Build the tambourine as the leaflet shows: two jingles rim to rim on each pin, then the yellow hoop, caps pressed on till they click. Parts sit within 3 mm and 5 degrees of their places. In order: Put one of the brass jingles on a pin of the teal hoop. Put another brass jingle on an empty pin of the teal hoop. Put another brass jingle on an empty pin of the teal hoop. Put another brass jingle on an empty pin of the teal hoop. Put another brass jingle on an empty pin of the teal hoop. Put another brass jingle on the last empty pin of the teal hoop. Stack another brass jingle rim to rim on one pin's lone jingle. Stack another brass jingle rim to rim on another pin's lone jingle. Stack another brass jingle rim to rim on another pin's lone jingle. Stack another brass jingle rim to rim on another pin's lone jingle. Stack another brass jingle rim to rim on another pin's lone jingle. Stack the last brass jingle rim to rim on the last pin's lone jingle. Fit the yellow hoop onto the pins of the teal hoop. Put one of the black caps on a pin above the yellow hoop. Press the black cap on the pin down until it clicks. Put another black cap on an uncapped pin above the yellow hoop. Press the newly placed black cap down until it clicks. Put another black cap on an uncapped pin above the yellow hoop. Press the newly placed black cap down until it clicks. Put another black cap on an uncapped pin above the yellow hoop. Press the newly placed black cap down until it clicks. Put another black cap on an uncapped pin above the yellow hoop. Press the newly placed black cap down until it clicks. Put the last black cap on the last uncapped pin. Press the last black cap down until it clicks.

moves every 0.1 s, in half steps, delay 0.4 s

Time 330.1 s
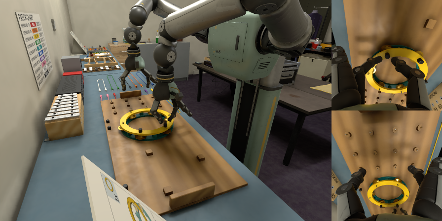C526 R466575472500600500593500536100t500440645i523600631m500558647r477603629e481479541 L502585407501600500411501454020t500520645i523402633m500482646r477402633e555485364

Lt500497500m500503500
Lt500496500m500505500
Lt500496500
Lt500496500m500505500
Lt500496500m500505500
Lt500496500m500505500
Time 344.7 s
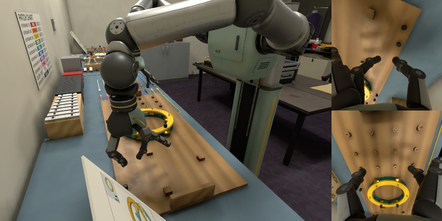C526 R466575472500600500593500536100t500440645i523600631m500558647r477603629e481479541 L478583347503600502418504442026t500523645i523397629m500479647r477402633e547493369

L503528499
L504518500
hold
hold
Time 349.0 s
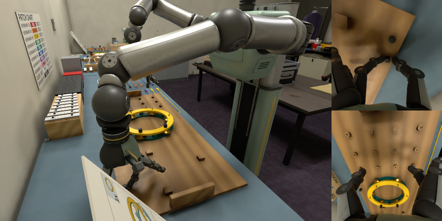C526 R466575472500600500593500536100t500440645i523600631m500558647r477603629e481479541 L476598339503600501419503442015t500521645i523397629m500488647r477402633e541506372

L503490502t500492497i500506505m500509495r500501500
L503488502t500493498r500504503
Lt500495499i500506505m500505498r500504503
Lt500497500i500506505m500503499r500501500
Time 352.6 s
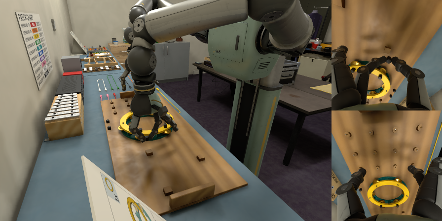C526 R466575472500600500593500536100t500440645i523600631m500558647r477603629e481479541 L489584378503600501417503445010t500520645i523410638m500492646r477404635e556489361

L524496570e485478524
L524496570501502498500e484490521
L522496566e484498518
L523496565502502501500e484500518
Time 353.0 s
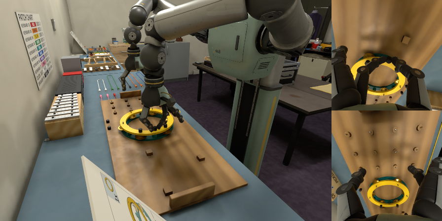C526 R466575472500600500593500536100t500440645i523600631m500558647r477603629e481479541 L495584393503600501416503446010t500520645i523410638m500492646r477404635e556488362

L523500560502502501500
L524500556500502500500
L524498551
L519496548
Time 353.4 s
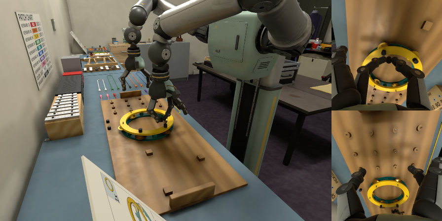C526 R466575472500600500593500536100t500440645i523600631m500558647r477603629e481479541 L499583408503600501415503447010t500520645i523410638m500492646r477404635e553484366

L517498544
L515500540
L513502535
L510506525
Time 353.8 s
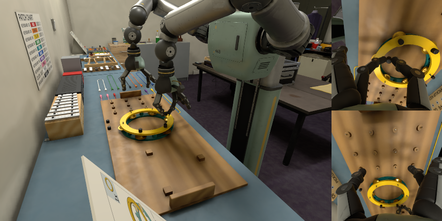C526 R466575472500600500593500536100t500440645i523600631m500558647r477603629e481479541 L504583419503600501414503448010t500520645i523410638m500492646r477404635e550484370

L506510516
L503512507
L502510501
hold
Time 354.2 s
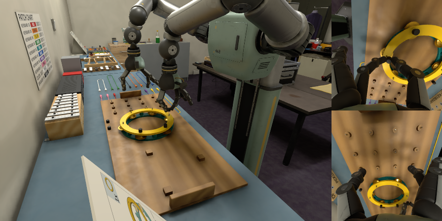C526 R466575472500600500593500536100t500440645i523600631m500558647r477603629e481479541 L507583429503600501414503448010t500520645i523410638m500492646r477404635e546485373

L503500499
hold
hold
hold
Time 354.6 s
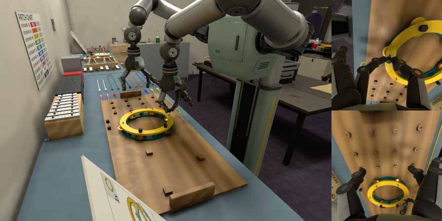C526 R466575472500600500593500536100t500440645i523600631m500558647r477603629e481479541 L507586431503600501414503448010t500520645i523410638m500492646r477404635e545486375

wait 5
L501500498
hold
hold
hold
L500500500
hold
L501502498
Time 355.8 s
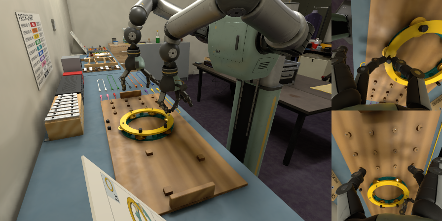C526 R466575472500600500593500536100t500440645i523600631m500558647r477603629e481479541 L507586431503600501414503448010t500520645i523410638m500492646r477404635e545487374

L501504498
L501504498
hold
hold
L502500501
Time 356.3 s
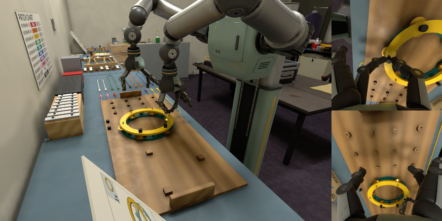C526 R466575472500600500593500536100t500440645i523600631m500558647r477603629e481479541 L507587431503600501414503448010t500520645i523410638m500492646r477404635e545487375

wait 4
L503498499
hold
hold
hold
L503500499
L503502499
L503504499
L503504499
L503504499
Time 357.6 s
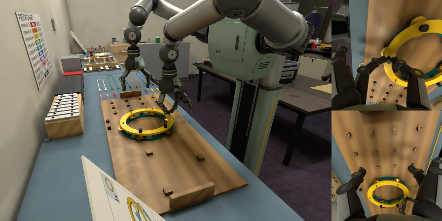C526 R466575472500600500593500536100t500440645i523600631m500558647r477603629e481479541 L507588431503600501414503448010t500520645i523410638m500492646r477404635e544487375

hold
L503502499
hold
hold
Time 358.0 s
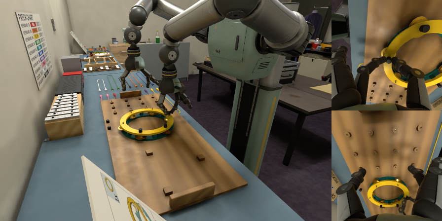C526 R466575472500600500593500536100t500440645i523600631m500558647r477603629e481479541 L507588431503600501414503448010t500520645i523410638m500492646r477404635e544488375

L502500501
hold
hold
hold
